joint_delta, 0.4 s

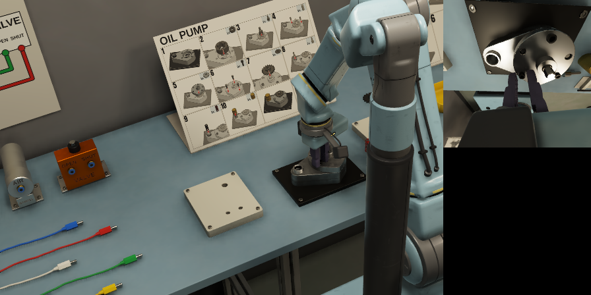R joints 2 15 4 130 -12 40 -21, 418 8 72, 0 0 -100, 24 -97 0, 16. Torso joints 437. Camera -518 540 972, 75 -25 -61, -40 -91 -12

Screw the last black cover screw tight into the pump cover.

R600498609510450497052500
